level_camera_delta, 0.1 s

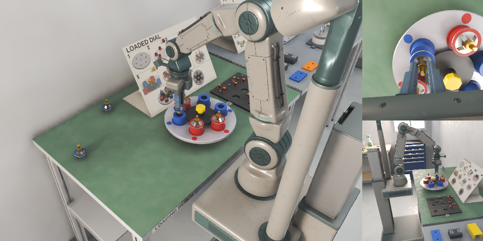R -4 746 985, 1 100 0, 44 0 90, 16. Base. Camera 885, 0 64 76, 100 0 0

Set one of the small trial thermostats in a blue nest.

R500505500500500500484
